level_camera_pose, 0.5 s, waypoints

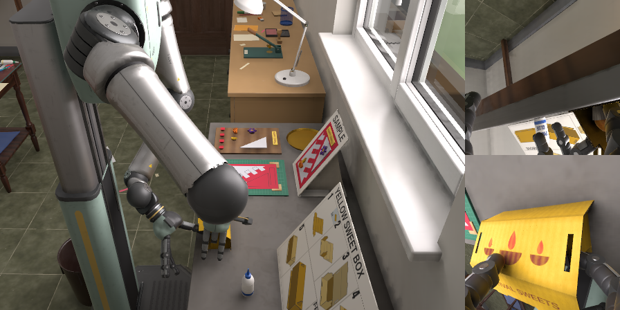R -53 892 896, -6 85 52, -13 51 -85, 69, tips 0 -51 146, 23 94 137, 0 36 147, -23 98 133. L -127 970 860, 67 62 -40, 66 -26 70, 126, tips 0 76 145, 23 -103 129, 0 -74 147, -23 -103 129. Base. Camera 963, 0 58 81, 100 1 0
R487723474494585552487551415069t500500500i500500500m500500500r500500500 L468742465567562460566474570126t500500500i500500500m500500500r500500500 B500500500

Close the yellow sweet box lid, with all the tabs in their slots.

R487723475492588548489547412109t500482498i500507494m500525499r500503497 L468744465565563458567477571117t500488504i500499500
